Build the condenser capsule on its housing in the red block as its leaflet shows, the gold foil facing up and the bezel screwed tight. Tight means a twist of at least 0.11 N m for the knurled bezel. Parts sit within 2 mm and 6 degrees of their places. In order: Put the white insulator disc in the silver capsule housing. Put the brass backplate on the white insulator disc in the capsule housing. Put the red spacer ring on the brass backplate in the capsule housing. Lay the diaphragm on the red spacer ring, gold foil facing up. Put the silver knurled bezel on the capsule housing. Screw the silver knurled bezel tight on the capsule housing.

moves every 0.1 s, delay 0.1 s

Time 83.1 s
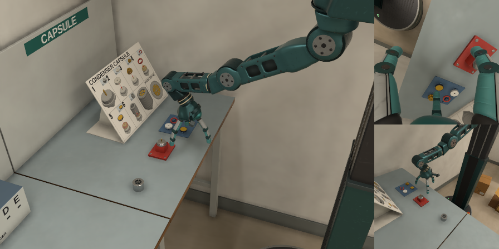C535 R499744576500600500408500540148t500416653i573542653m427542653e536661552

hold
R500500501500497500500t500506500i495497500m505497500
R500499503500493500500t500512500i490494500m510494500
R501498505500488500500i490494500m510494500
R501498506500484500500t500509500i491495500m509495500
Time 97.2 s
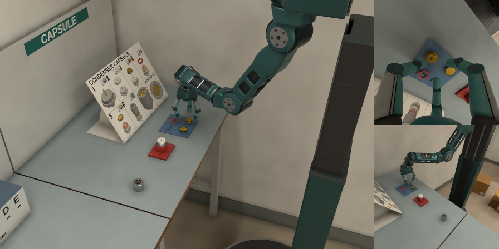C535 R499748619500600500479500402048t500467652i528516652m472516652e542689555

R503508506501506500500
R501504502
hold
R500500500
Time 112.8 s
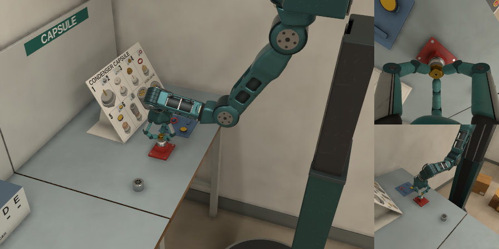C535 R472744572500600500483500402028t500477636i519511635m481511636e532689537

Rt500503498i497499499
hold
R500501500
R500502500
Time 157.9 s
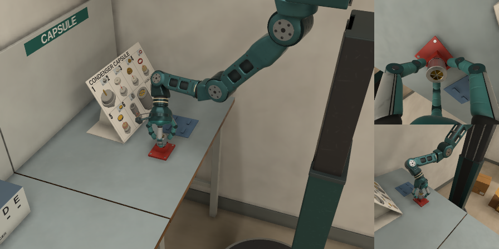C535 R472746572500600501494499600052t500466652i530517652m470517652e525674555

R499499500500443500500
R500499499500444500500
R500499499500443500500
R500500500500443499500
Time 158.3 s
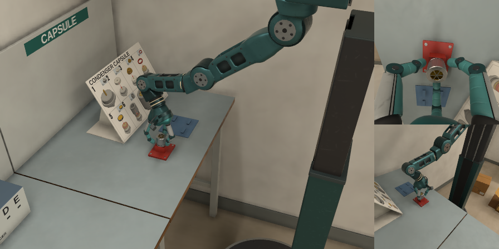C535 R472746572499600500422500563052t500466652i530517652m470517652e513663556

R499500500501443499500
R499500500501443500500
R500500499501444500500
R500500499500444500500
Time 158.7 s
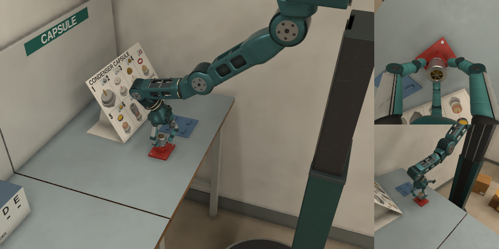C535 R471746572500600500401500485052t500466652i530517652m470517652e512666548

R500500499500443501500
R501500499500443501500
R501500499501443500500
R500500500501443500500
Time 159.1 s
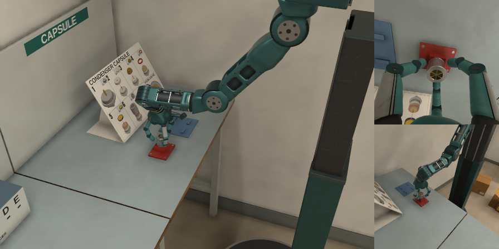C535 R471746572500600499444499417052t500466652i530517652m470517652e524678540

R500501500500443501500
R501501501500444501500
R501500500500444501500
R501500500500445501500
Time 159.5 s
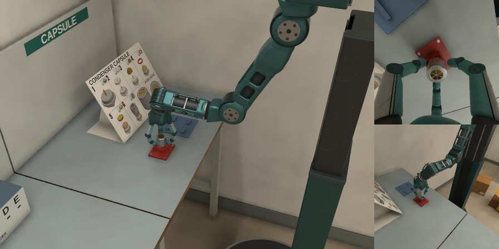C535 R471746572501600500523499403052t500466652i530517652m470517652e538686536

R500500500500454501500
R500500500500466501500
R500500500500481501500
hold
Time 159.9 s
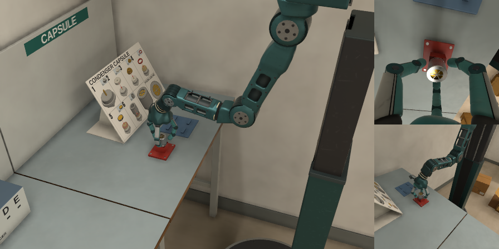C535 R472745572500600500578500438052t500466652i530517652m470517652e546689536

hold
hold
Rt500505500i496498500m504498500
R500500500500502499500
Rt500505500i496498500
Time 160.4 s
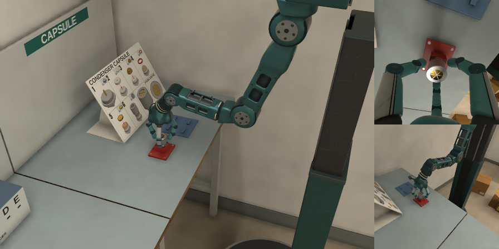C535 R472745572500600500582501443051t500467652i529517652m471517652e547689536

R500500500500502500500t500505500i496498500m504498500
R500500500500503500500t500505500i496498500
R501500500500505500500t500501500i496498500m503498500
R501500500500509500500t500499500i499499500m504498500
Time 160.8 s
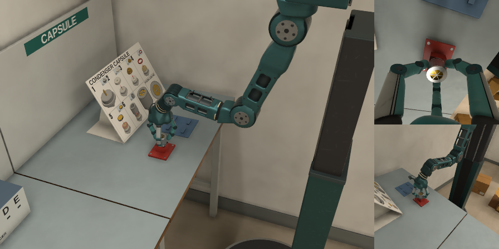C535 R471746572500600500580500440040t500473653i525514652m475514652e547689536

R501500500500515500500t500503499i497498499m502499500
R500500499500525500500t500510497i492495497m508495497
R500501499500535500500t500513496i488493495m511494495
R500501499500545500500i488493495m511493495
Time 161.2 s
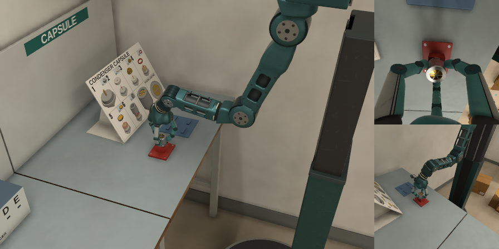C535 R472745572500600500564500423038t500472653i523513652m476514653e545688536

R500500499500552500500t500513495i487492494m513492494
R499500499500555500500t500515494i486492493m514491493
R499500500500556499500i486491493m515491493
R499500500500555499500
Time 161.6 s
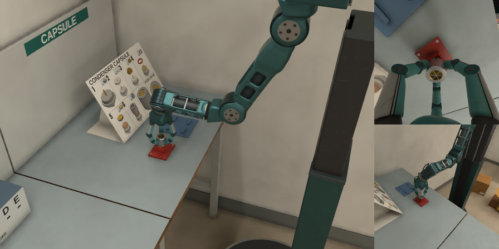C535 R472746572499600500498500400036t500473653i522513652m477513652e535684536

R499500500500555500500m515491493
R499500500499556500500
R499500500499556500500
R499500501500555500500
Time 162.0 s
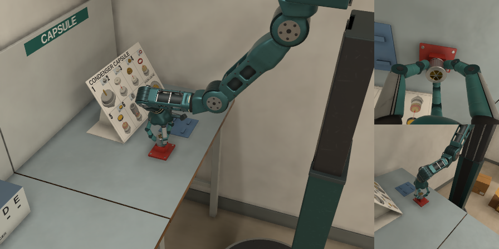C535 R472746572500600500426500433036t500474653i522513652m477513652e521675541

R499500501500555500500
R499500501499555500500
R499500501499556500500
R499500501500556501500
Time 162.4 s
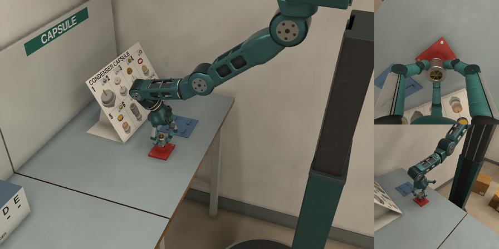C535 R471746572500600501400500506036t500474652i522513652m477513652e510663550

R500500501500555501500
R500500501500555501500
R500500501500555501500i486491493m515490493
R500500501500556501500i486491494m515490493
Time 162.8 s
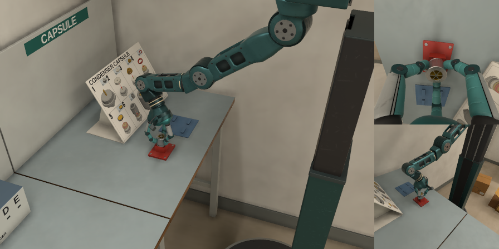C535 R471746572501600501436500576036t500474652i522513652m477513652e514664556

R500500501500556501500i486491494m515490493
R500500501500556501500i487491494m515490493
R500500500500555501500i486491493m515490492
R500500500500556501500i486491493m515490492
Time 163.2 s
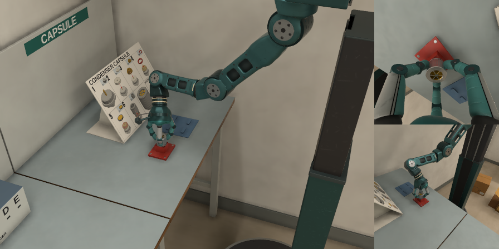C535 R471746572501600500511500599036t500474652i522513652m477513652e527675554

R501501500500556501500i486491493m515490492
R501501499501555501500i487491494m515489493
R501500499501555500500i487491494m515489493
R501500499500555500500i487490494m515489493
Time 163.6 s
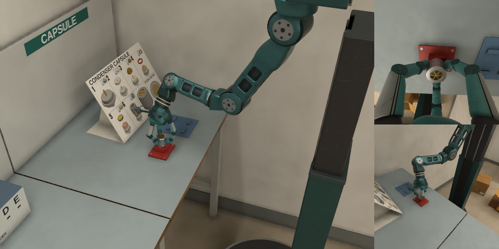C535 R471746572500600500580500560036t500474652i522513652m477513652e540684547

R501501499500554500500i486490493m515489493
R500500499501545500500i486490493m515489492
R500500499501533500500i486490493m515489492
R500500499501518500500i486490493m515489492
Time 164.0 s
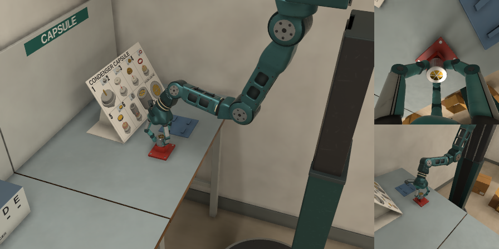C535 R472746572500600500599500490036t500474652i522513652m477513652e547688539

Ri486490494m515489493
Ri486490493m515489493
R500500499500500500500i486490493m515489493
Ri486490493m515489493
Rt500511496i489492495m511492495
